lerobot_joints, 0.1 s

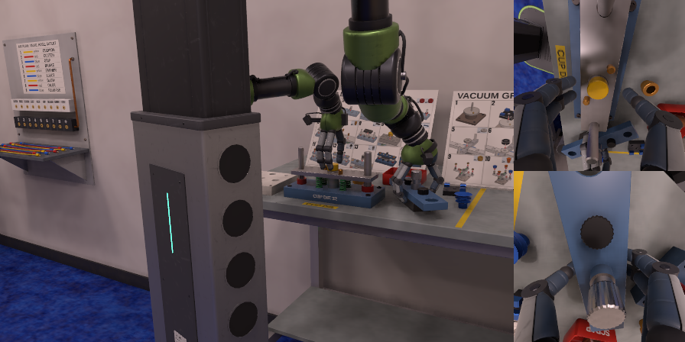R joints -28 7 73 -37 -67 -105, 498 -65 25, -4 2 -100, -80 60 5, 49, tips 0 -32 145, 12 34 147, -12 34 147. L joints -20 -15 109 -26 -63 -137, 415 145 104, 0 0 -100, 96 30 0, 66, tips 0 42 146, 12 -41 146, -12 -40 147. Torso joints 834. Base. Camera -558 -728 387, 61 76 -23, 77 -63 -5
{"right_j1.pos": -27.7, "right_j2.pos": 7.1, "right_j3.pos": 73.1, "right_j4.pos": -36.8, "right_j5.pos": -67.1, "right_j6.pos": -104.5, "right_grip.pos": 39, "right_thumb_x.pos": 0.0, "right_thumb_y.pos": -32.4, "right_thumb_z.pos": 144.7, "right_index_x.pos": 11.5, "right_index_y.pos": 33.7, "right_index_z.pos": 146.8, "right_middle_x.pos": -11.5, "right_middle_y.pos": 33.7, "right_middle_z.pos": 146.6, "left_j1.pos": -20.1, "left_j2.pos": -15.3, "left_j3.pos": 109.0, "left_j4.pos": -26.0, "left_j5.pos": -62.5, "left_j6.pos": -137.0, "left_grip.pos": 52, "left_thumb_x.pos": 0.0, "left_thumb_y.pos": 42.3, "left_thumb_z.pos": 145.5, "left_index_x.pos": 11.5, "left_index_y.pos": -40.6, "left_index_z.pos": 146.5, "left_middle_x.pos": -11.5, "left_middle_y.pos": -40.4, "left_middle_z.pos": 146.8, "t1.pos": 834.0, "forward.pos": 0.0, "left.pos": 0.0, "turn_left.pos": 0.0}

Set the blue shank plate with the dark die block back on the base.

{"right_j1.pos": -27.9, "right_j2.pos": 5.5, "right_j3.pos": 82.9, "right_j4.pos": -35.4, "right_j5.pos": -73.5, "right_j6.pos": -109.3, "right_grip.pos": 27, "right_thumb_x.pos": 0.0, "right_thumb_y.pos": 7.9, "right_thumb_z.pos": 125.9, "right_index_x.pos": 11.5, "right_index_y.pos": -1.4, "right_index_z.pos": 134.7, "right_middle_x.pos": -11.5, "right_middle_y.pos": -1.3, "right_middle_z.pos": 134.5, "left_j1.pos": -20.1, "left_j2.pos": -15.6, "left_j3.pos": 114.1, "left_j4.pos": -25.1, "left_j5.pos": -66.8, "left_j6.pos": -139.2, "left_grip.pos": 53, "left_thumb_x.pos": 0.0, "left_thumb_y.pos": 42.5, "left_thumb_z.pos": 145.1, "left_index_x.pos": 11.5, "left_index_y.pos": -41.0, "left_index_z.pos": 146.5, "left_middle_x.pos": -11.5, "left_middle_y.pos": -40.8, "left_middle_z.pos": 146.8, "t1.pos": 835.0, "forward.pos": -0.1, "left.pos": -0.1, "turn_left.pos": 0.0}
